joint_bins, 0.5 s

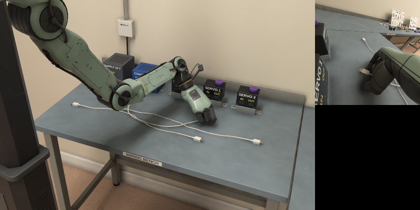R joints 9 29 63 -42 -93 120, 654 -248 2, 28 -20 -94, -57 -82 0, 15, tips 22 32 128, 23 80 130, 8 52 89, -13 48 80. Torso joints 707. Base. Camera -501 -726 861, 71 45 -54, 53 -85 0

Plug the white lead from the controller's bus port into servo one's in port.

128 128 126 128 129 129 18 128 132 128 128 124 128 128 128 128 128 128 128 128 128 128 128
